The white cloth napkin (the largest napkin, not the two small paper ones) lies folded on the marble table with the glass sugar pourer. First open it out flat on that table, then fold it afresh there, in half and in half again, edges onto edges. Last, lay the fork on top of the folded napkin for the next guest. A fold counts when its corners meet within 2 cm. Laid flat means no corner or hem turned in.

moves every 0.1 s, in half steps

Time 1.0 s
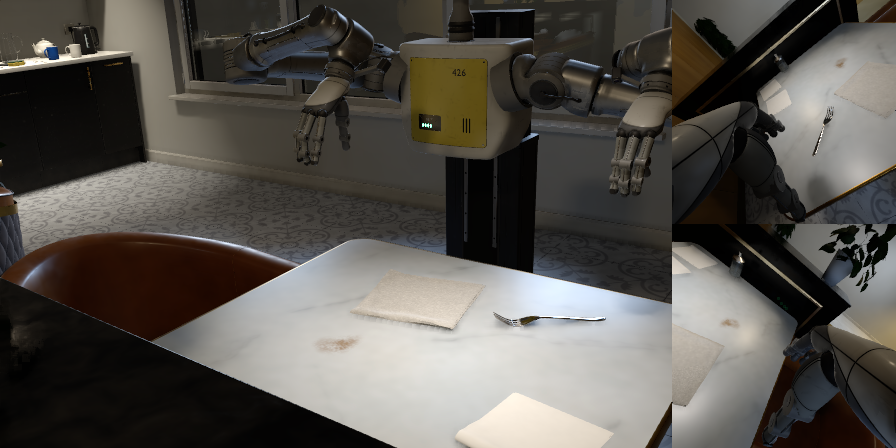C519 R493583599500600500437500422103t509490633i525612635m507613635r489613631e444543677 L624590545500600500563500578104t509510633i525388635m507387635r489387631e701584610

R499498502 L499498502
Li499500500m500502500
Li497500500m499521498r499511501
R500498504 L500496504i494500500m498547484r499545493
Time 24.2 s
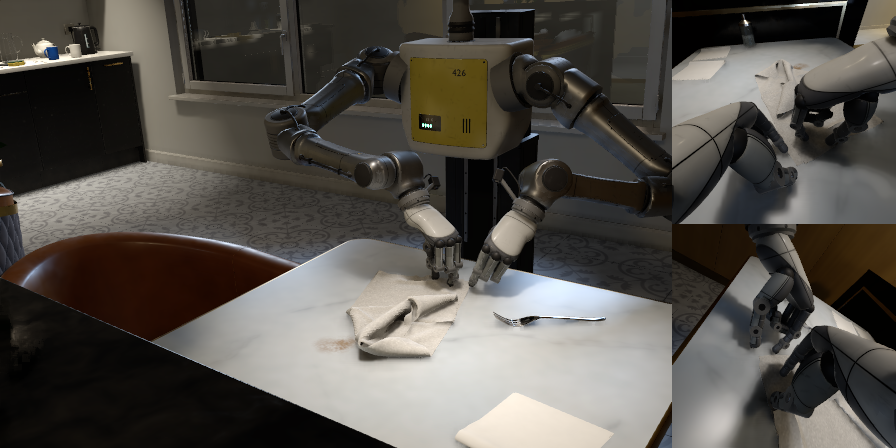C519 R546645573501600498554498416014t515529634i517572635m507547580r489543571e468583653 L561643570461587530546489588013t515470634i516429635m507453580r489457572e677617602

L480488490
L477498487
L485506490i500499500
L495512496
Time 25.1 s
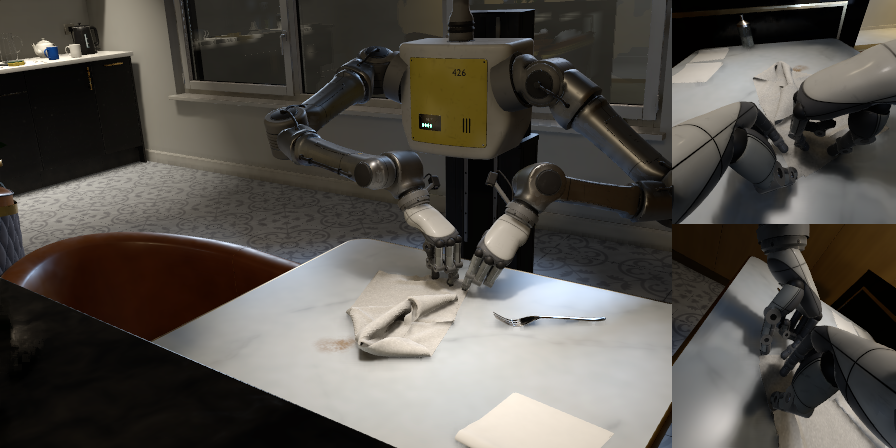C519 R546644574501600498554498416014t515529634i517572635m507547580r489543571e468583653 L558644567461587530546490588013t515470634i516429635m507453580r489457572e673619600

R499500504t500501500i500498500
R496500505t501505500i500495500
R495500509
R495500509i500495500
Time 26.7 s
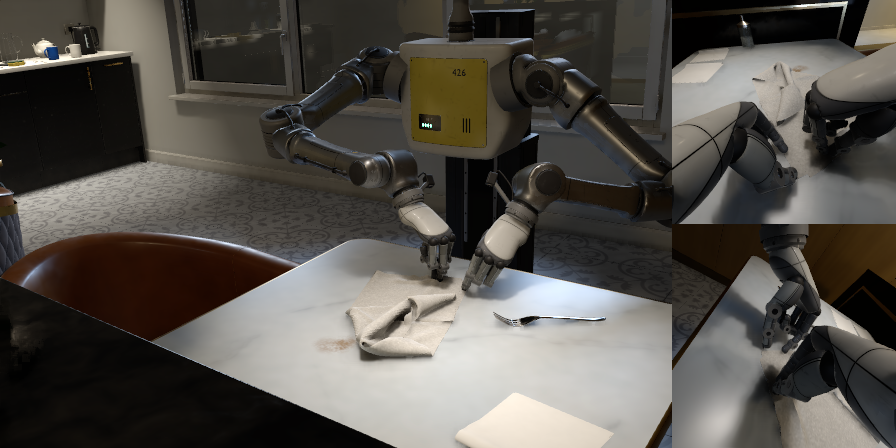C519 R543644576501600498554498416000t517543636i518556636m507547580r489543571e465583655 L558644568461587530546490588013t515470634i516429635m507453580r489457572e673619600

R499500502t501507499
R499498502t501512496i501491497
R501492503t504528487i505474488m500500497r500501497
R501482503t506542476i509460476r500500497 Li499497501
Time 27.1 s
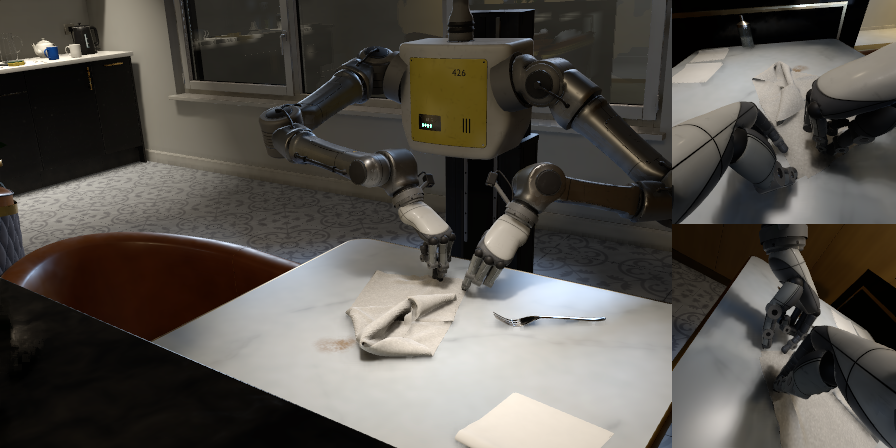C519 R543644576501600498554498416000t518547635i518557636m507547578r489544570e465583655 L558644567461587530546490588013t515470634i516429635m507453580r489457572e673619600

R499474502t506544473i510456472m500500496r500500497
R493464502t506543474m500500497r500500497
R487456501t506542474m500500497r500500497
R480452501t501514494i503480493m500500497r500500497 Li500496501
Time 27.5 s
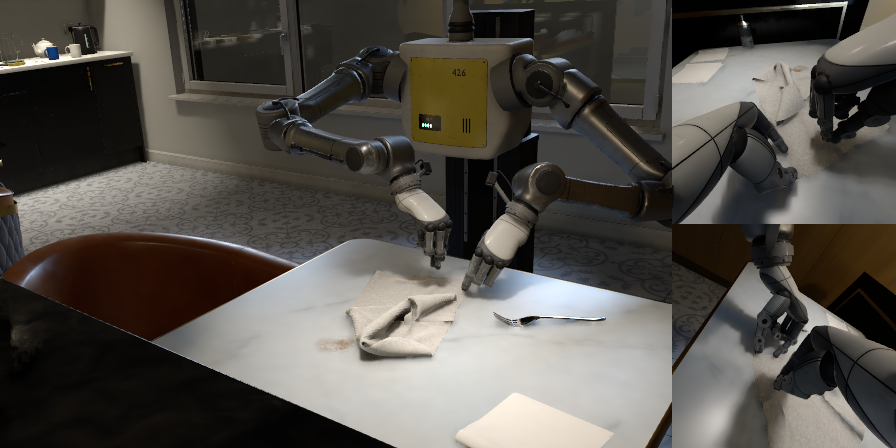C519 R541636576501600498554498416000t518549634i518558636m507547574r489543566e463579655 L558644567461587530546490588013t515470634i516429635m507453580r489457572e673619600

R480454501t501514494m500500497r500501498
R484462502t501506497i498489496m500501499
R489474502t500499500i490503500m500500502r500501502 Li499496501
R495486502t500499500i492503501m500500505r500500504
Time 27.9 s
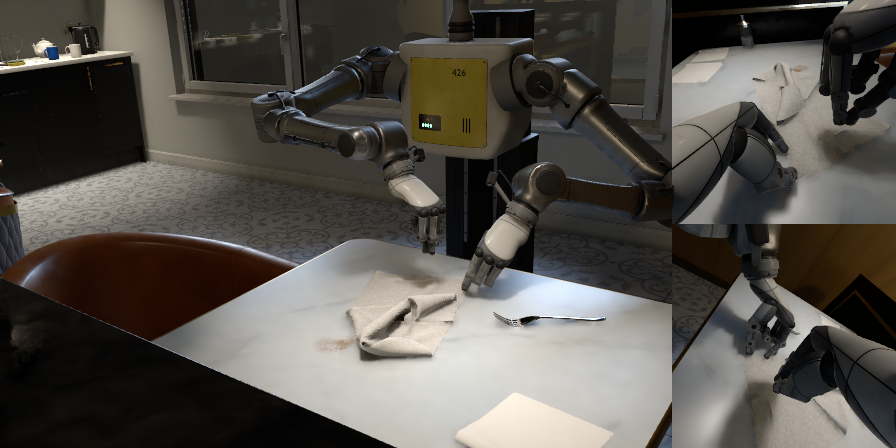C519 R539629576501600498554498416000t517544635i519557636m507547574r489544566e461574656 L558644567461587530546490588013t515470634i517429635m507453580r489457572e673619600

Rt504520492i502479491m500500498r500501499
Rt503518493i503482493m500500497
Rt501508497i502492498
Rt501503498i501497499m500500497r500501497
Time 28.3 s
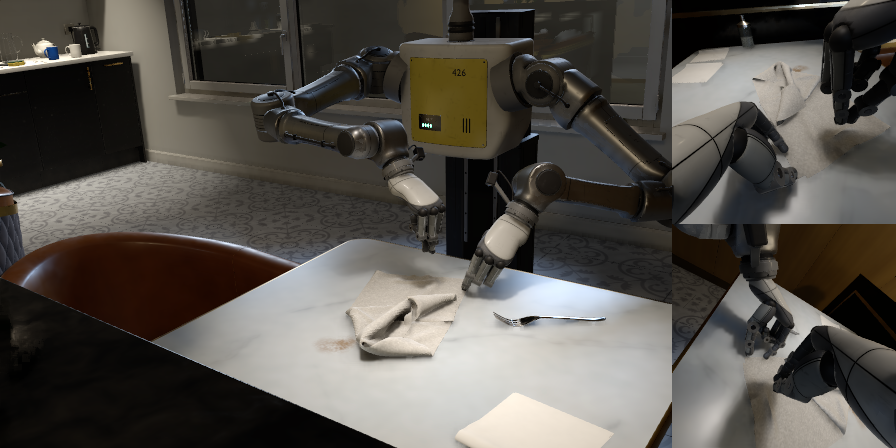C519 R538629576501600498554498416000t518545635i521556636m507547572r489545564e461574656 L558644567461587530546490588013t515470634i516429635m507453580r489457572e673619600

Ri497497499m500501499r500500499 Li499495501
Rt500502499i499500500m500500502r500499502
Rt501504499i500499500m500500505r500498504
Rt501505498i501497499m500500503r500499503
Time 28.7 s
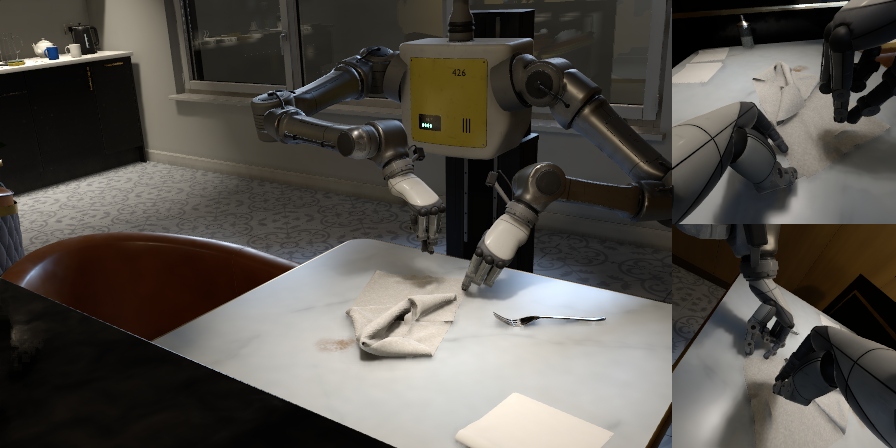C519 R539629576501600498554498416000t517543634i519556636m507547574r489544566e461574656 L558644567461587530546490588013t515470634i516429635m507453580r489457572e673619600

R501500503t500501499i501500500m500500502r500500502 L499502504
R504504501t498491500i499511501m500500503r500500503 L499498504
R507508498t497481500i497523501m500500505r500499504 L499492504500496500500
R511510498t497481500i497520500r500499504 L497486501499494502500i499496501
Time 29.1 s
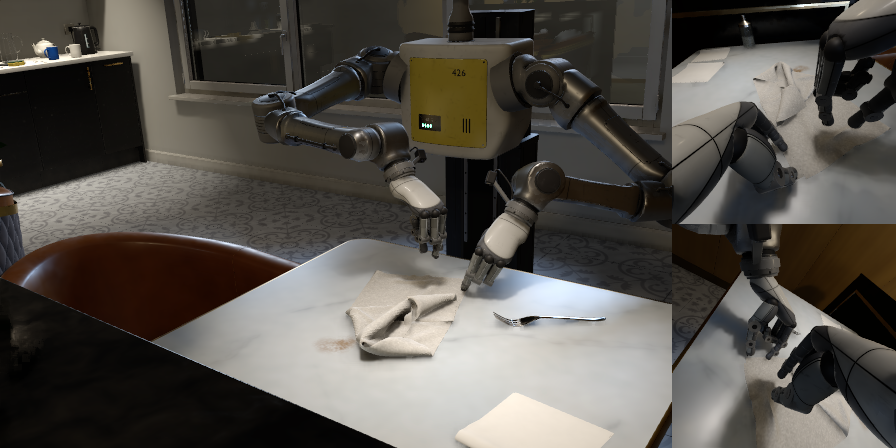C519 R539631576501600498554498416013t515531634i518572637m507547579r489543570e461574656 L558644568460587529544490589015t515470634i516425636m507453580r489457572e673619600

R513510499t498488500i498511499 L494486500495488502500i500501500
R515512499t499496500m500500501 L492492499493480502500i500503499
R513512499 L491498501493478502500i501504499
R514512497500500500500t500501500 L492504499493482502500
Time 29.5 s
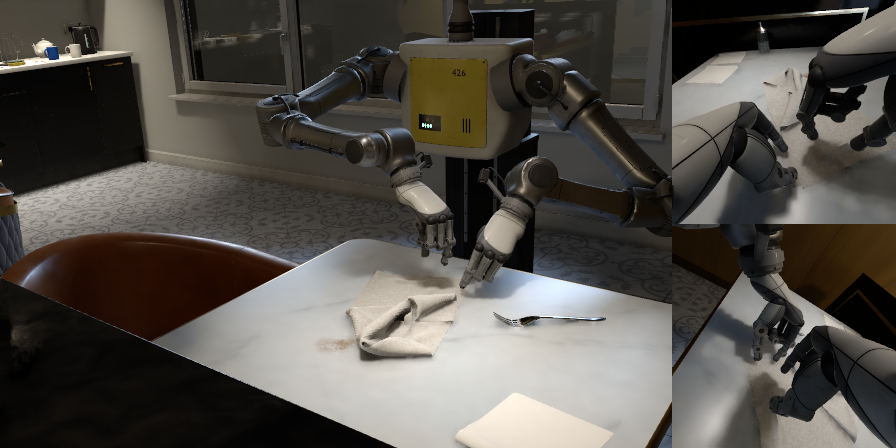C519 R542633575501600498554498416023t514523634i517578636m507547580r489543571e464576654 L556642567456587520533494594014t515470634i516428636m507453580r489457572e670624602

R514512497 L494510500495488502500i500501500
R514512497 L497514501
R511510500 L499512502
R508506501 L501506503
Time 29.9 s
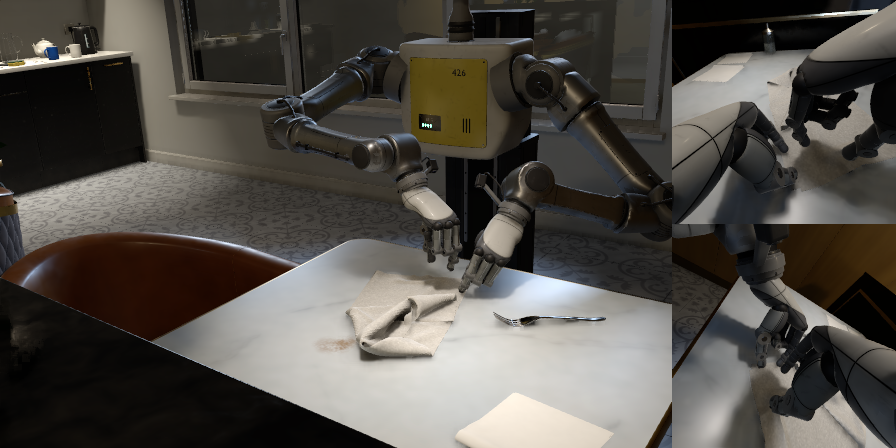C519 R545636574501600499554498416022t514524634i517578636m507547580r489543571e466577653 L555645566454587517529496596013t515470634i517429635m507453580r489457572e668628605

R506502502 L500506504
R502500501
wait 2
Ri499498500
Rt500501500 Li499499500
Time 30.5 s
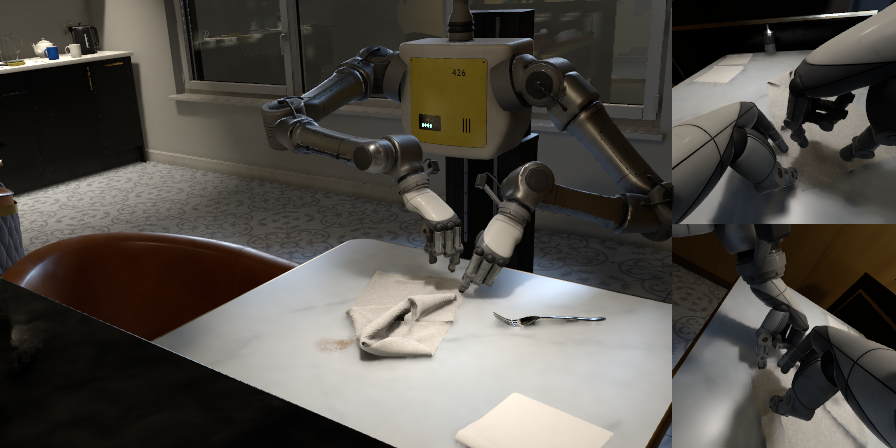C519 R546636574501600499554498416022t514524634i516577636m507547580r489543571e467578652 L555645566454587517529497596013t515470634i517429635m507453580r489457572e668628605

Rt502508499i501491498m500500499r500500499
R501500503t500502500i500499500m499500500r500501500
R503504503m500500501r500500501
R506512502m500500501r500500501
